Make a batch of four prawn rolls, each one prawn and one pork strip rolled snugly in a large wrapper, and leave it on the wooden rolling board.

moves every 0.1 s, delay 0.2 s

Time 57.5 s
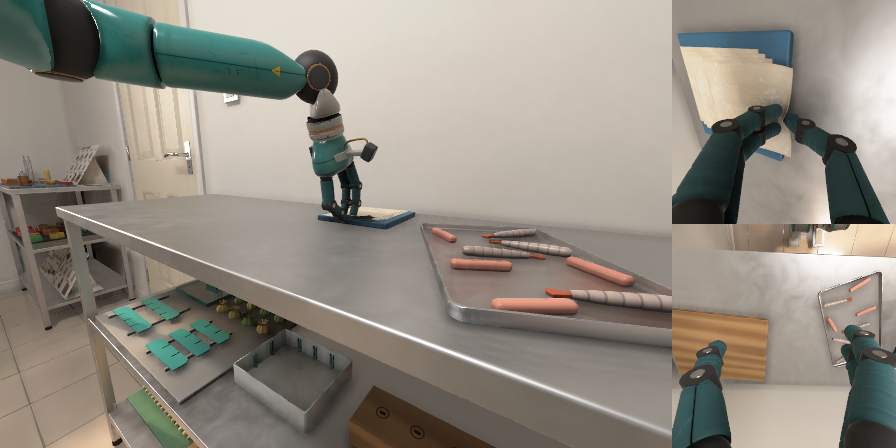C512 R590461276500600500414500550126t500425646i512574647m488574647e622437218 L505520377521593530448537423000t500508646i512491647m488491647e424464331 E530512

Lt500495500i500507499m500505499
Lt500497499i500504498m500505498
Lt500494497i500507497m500508497
Lt500491495i500509496m500510496
hold
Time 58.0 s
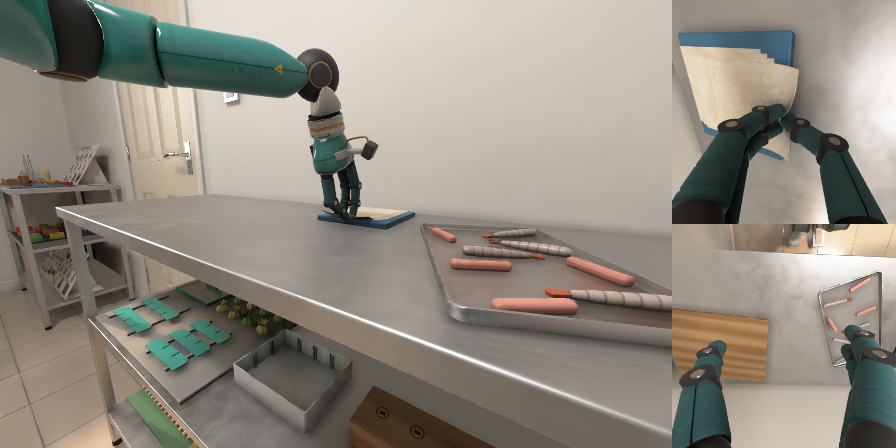C512 R590461276500600500414500550126t500425646i512574647m488574647e622437218 L505520377521593529448536423000t500505647i512493648m488492648e424464331 E530512

Lt500492496
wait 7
L499500500
L499497500
L499494501
L500492501
L500492500
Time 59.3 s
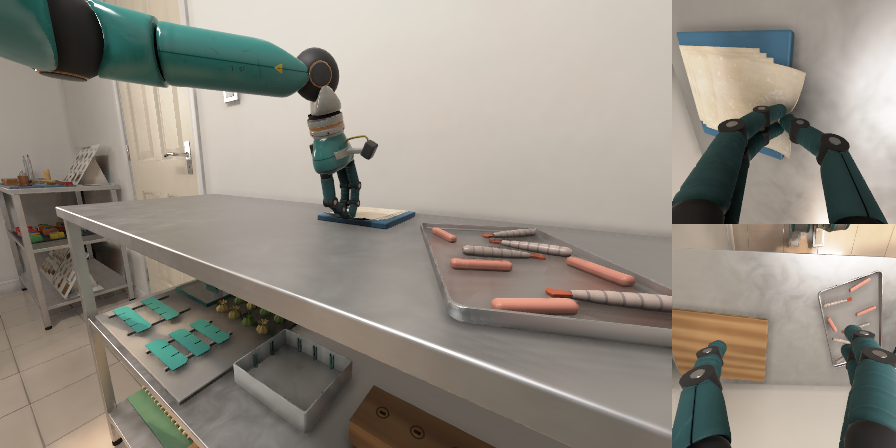C512 R590461277500600500414500550126t500425646i512574647m488574647e622437218 L505519377521593529447536423000t500504645i512495647m488494648e424463331 E530512

L500494500
L500496501
hold
hold
hold
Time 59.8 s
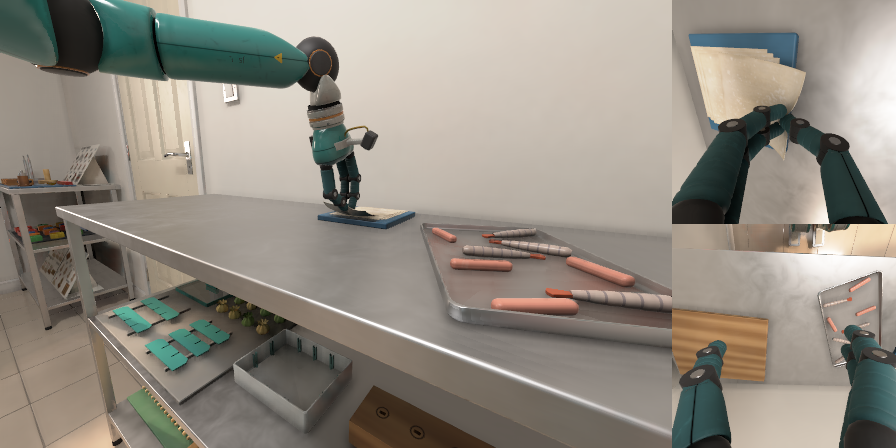C512 R590461276500600500414500550126t500425646i512574647m488574647e622437218 L505516377521593529448536423000t500504645i512495647m488494648e424462331 E530512

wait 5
E494507
E472528
E440560
E408593
E386615
E379622
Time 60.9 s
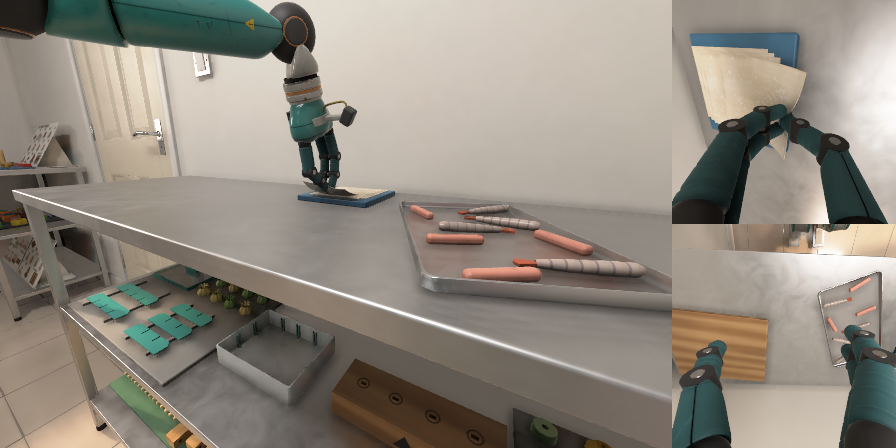C515 R587459283500600500410500544126t500425646i512574647m488574647e622435227 L495514378518593530453536419000t500504645i512495647m488494648e417460326 E521521

E389612
E414587
E449552
hold
hold
